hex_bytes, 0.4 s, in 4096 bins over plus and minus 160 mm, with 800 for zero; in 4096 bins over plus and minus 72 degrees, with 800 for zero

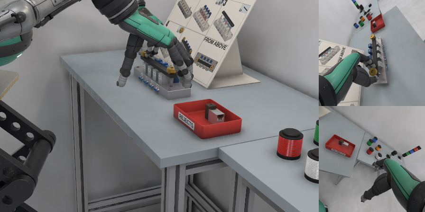R -5 280 851, 0 100 0, 98 0 18, 96, tips 15 -12 123, 21 106 124, 4 106 125, -13 107 122, -28 104 102. L -36 385 1446, 0 100 0, -71 0 71, 24, tips 15 -28 125, 24 -66 125, 6 -67 125, -10 -41 66, -21 -39 60. Camera 466, 1 36 93, 100 -2 0

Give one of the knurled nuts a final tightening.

801800800800800800000800800800800800800800800800800800800800800800800801800800800807F548466136F97D892A7937F39257848007FF7DF8048007DF
